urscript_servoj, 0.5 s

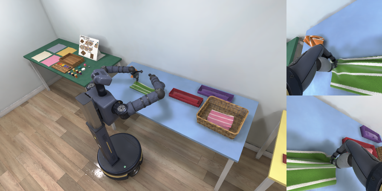R joints 102 28 -110 87 72 -71 82, 632 -137 61, -13 5 -99, 94 -31 -13, 0, tips 14 38 125, 17 52 126, 7 44 67, -10 42 60, -21 41 54. L joints 88 37 -88 95 59 -91 90, 599 179 63, -12 -7 -99, -84 -52 14, 0, tips 11 -42 124, 17 -52 126, 7 -45 62, -10 -43 56, -22 -42 51. Torso joints 576. Base. Camera -433 -1072 1336, 48 55 -69, 68 -72 -10
servoj([1.7864, 0.4937, -1.9150, 1.5115, 1.2605, -1.2311, 1.4301]) # right
rq_move(255) # right
set_thumb([0.014, 0.038, 0.125]) # right
set_index([0.017, 0.052, 0.126]) # right
set_middle([0.007, 0.044, 0.067]) # right
set_ring([-0.010, 0.042, 0.060]) # right
set_little([-0.021, 0.041, 0.054]) # right
servoj([1.5337, 0.6389, -1.5367, 1.6617, 1.0334, -1.5823, 1.5657]) # left
rq_move(255) # left
set_thumb([0.011, -0.042, 0.124]) # left
set_index([0.017, -0.052, 0.126]) # left
set_middle([0.007, -0.045, 0.062]) # left
set_ring([-0.010, -0.043, 0.056]) # left
set_little([-0.022, -0.042, 0.051]) # left
set_torso([0.576])
set_base([0.000, 0.000, 0.0000])

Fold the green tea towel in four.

servoj([1.7869, 0.5020, -1.9493, 1.6026, 1.1315, -1.2384, 1.5769]) # right
set_thumb([0.015, 0.048, 0.123]) # right
set_index([0.018, 0.044, 0.123]) # right
set_middle([0.007, 0.044, 0.066]) # right
set_ring([-0.010, 0.042, 0.059]) # right
set_little([-0.021, 0.041, 0.053]) # right
servoj([1.5214, 0.6345, -1.5743, 1.7308, 0.9287, -1.6081, 1.6636]) # left
set_thumb([0.016, -0.055, 0.120]) # left
set_index([0.019, -0.039, 0.122]) # left
set_middle([0.007, -0.045, 0.063]) # left
set_base([0.000, 0.000, 0.0001])
